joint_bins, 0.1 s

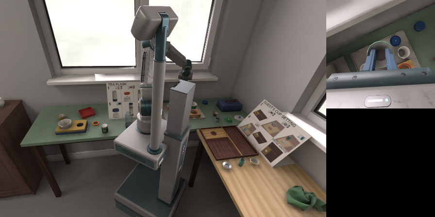R joints 54 28 -56 113 -113 -41 -80, 30 -547 275, 16 -49 -86, -95 -32 1, 22. Torso joints 500. Base. Camera -393 771 917, 34 -75 -56, -89 -46 7

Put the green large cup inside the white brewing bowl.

102 117 117 135 117 133 138 62 128 128 128 128
